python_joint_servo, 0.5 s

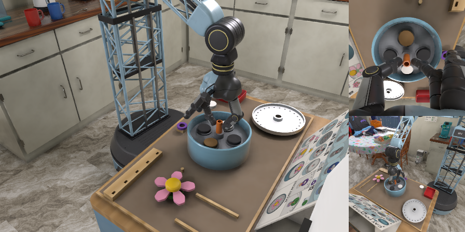R joints 55 82 51 76 109 -55 7, 757 -349 126, 0 -1 -100, -100 -9 0, 22, tips 0 -24 175, 30 105 172, 0 21 178, -30 98 175. Torso joints 781. Camera 1179 -950 666, -59 57 -58, 71 70 -4
arm.servo_j([0.959, 1.440, 0.882, 1.333, 1.909, -0.951, 0.129])
arm.gripper.move(0.022)
arm.move_thumb(0.000, -0.024, 0.175)
arm.move_index(0.030, 0.105, 0.172)
arm.move_middle(0.000, 0.021, 0.178)
arm.move_ring(-0.030, 0.098, 0.175)
torso.move(0.781)

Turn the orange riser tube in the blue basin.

arm.gripper.move(0.029)
arm.move_thumb(0.000, -0.027, 0.176)
arm.move_index(0.030, 0.120, 0.161)
arm.move_middle(0.000, 0.026, 0.178)
arm.move_ring(-0.030, 0.124, 0.158)
